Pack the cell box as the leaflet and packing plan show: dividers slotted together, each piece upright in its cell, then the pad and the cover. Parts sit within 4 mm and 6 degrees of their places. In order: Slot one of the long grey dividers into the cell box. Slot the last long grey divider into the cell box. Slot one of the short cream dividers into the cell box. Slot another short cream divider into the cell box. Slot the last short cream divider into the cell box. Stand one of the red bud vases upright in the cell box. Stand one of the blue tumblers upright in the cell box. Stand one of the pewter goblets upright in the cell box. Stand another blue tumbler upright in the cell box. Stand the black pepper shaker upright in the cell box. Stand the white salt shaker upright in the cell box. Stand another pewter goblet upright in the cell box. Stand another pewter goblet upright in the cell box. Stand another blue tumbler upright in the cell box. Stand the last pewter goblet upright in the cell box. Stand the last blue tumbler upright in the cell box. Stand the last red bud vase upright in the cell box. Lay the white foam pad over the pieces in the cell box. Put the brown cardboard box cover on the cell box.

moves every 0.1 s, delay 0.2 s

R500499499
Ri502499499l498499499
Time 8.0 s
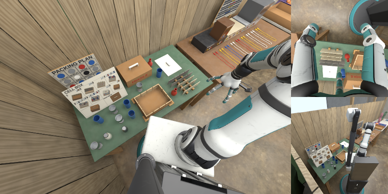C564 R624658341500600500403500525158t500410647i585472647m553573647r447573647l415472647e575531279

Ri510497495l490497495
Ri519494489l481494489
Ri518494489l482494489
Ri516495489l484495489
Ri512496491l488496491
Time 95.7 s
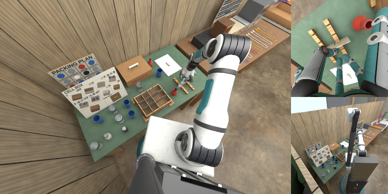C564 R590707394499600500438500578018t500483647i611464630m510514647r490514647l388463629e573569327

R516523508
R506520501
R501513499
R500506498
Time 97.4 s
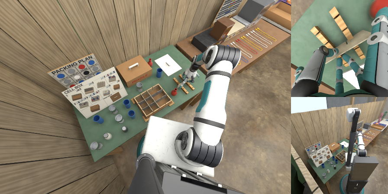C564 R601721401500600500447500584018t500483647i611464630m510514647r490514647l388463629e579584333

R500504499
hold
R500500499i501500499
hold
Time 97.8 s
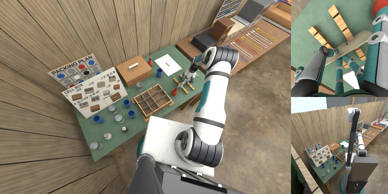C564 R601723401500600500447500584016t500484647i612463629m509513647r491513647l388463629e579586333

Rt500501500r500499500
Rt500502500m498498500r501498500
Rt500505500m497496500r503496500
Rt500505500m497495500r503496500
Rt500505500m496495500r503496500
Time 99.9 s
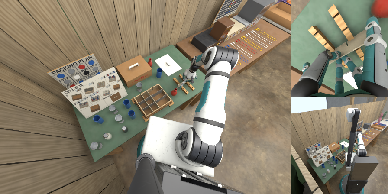C564 R601722401500600500447500584000t500493646i598468641m506507648r494507647l401468641e579586333

R498471497500498500500
R496467495500496500500
R492462494500493500500
R488462492500490500500
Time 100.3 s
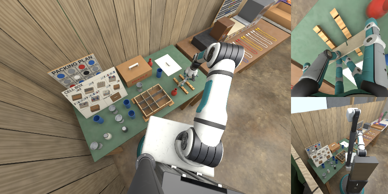C564 R600713401500600500446500584000t500493646i596469642m506507648r494507647l401468640e578579331

R484470490500487500500
R481481488500486500500
R479491485500484501500
R478497483499483501500
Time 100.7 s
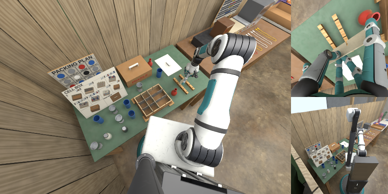C564 R595699398500600501434500575000t500493646i596469642m506507648r494507647l401468640e574566325

R476499483500482501500
R473498483500482502500
R473498483500482502500
R473498484500482501500
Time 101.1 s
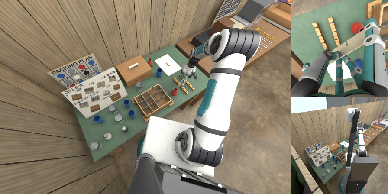C564 R585696392499600501417499556000t500493646i596469642m506507648r494507647l401468640e570560322

R473499485500482501500
R473499484500482502500
R474498483500482502500
R474498482500482501500
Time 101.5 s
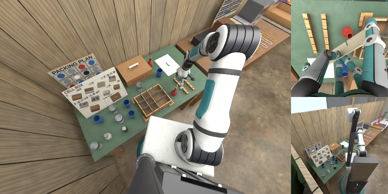C564 R573696385497600500405498532000t500493646i596469642m506507648r494507647l401468640e564556320

R474499483500482501500
R475499484500482501500
R475499483500482502500
R474499482500483502500i499500500m488486489r511487489
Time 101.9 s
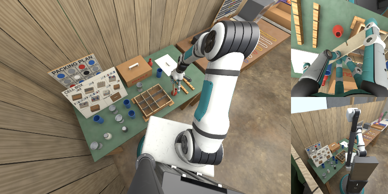C564 R561696379496600499400496505000t500493646i596469642m506507648r494507647l401468640e559552317

R473499481500483501500
R473498482500482501500
R476498485500482502500i497501501
R480501487500483502500
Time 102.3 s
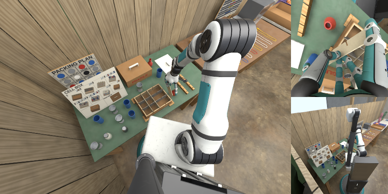C564 R549696371495600498402494479000t500493646i595469643m506507648r494507647l401468640e553549314

R479505486500486502500i496501502
R476508484499488503500i496501502
R481511486499491503500
R488513490499493502500
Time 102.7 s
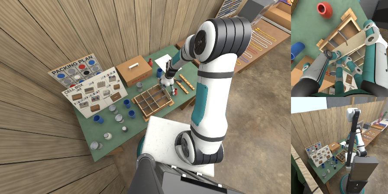C564 R539697366493600497411492456000t500493646i592470644m506507648r494507647l401468640e549548313

R495514495
R498514498
R500511498
R500506499
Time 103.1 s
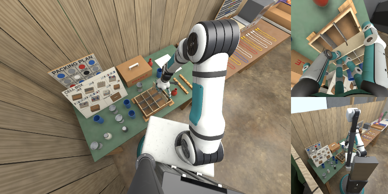C564 R533702362491599494416489446000t500493646i589471645m506507648r494507647l401468640e546551316

hold
hold
hold
hold
